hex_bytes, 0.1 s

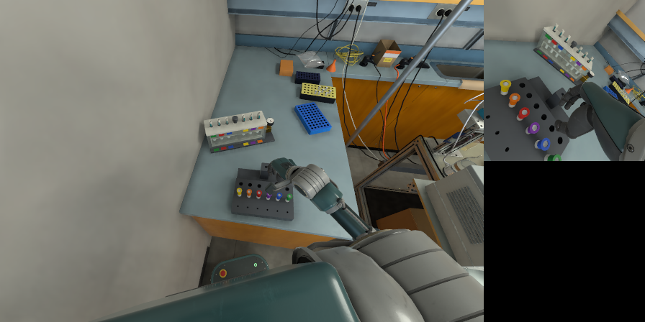R 126 609 301, -4 100 4, -30 -5 95, 30, tips 15 24 125, 24 69 126, 6 70 126, -10 40 66, -21 39 59. Base. Head -13 58. Camera 737, 0 85 53, 100 0 0

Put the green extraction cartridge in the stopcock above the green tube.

76C72F82C80C7FB880AFB800800800800800800800800800800800800800800800800800800800800
